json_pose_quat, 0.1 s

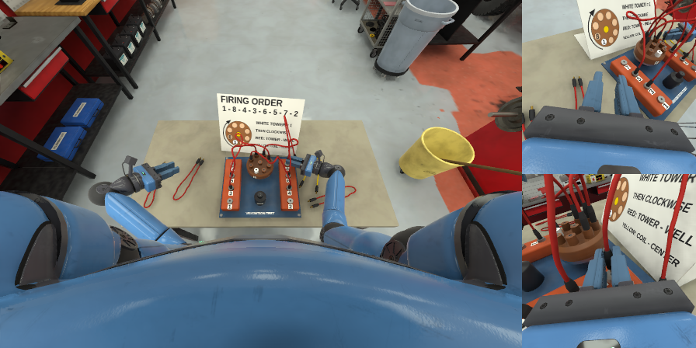R 546 -139 97, 42 89 -18, 91 -42 0, 14. L 431 349 224, 66 -61 -44, -68 -73 0, 23. Base. Head 0 63. Camera 93 0 832, 45 0 -89, 0 -100 0
{"right": {"position": [0.546, -0.139, 0.097], "rotation": [0.345, -0.647, -0.412, -0.541], "gripper": 0.014}, "left": {"position": [0.431, 0.349, 0.224], "rotation": [0.192, 0.790, -0.311, 0.492], "gripper": 0.023}, "base": [0.000, 0.000, 0.000], "head": [0.000, 1.099]}

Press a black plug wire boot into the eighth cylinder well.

{"right": {"position": [0.543, -0.141, 0.091], "gripper": 0.000}}
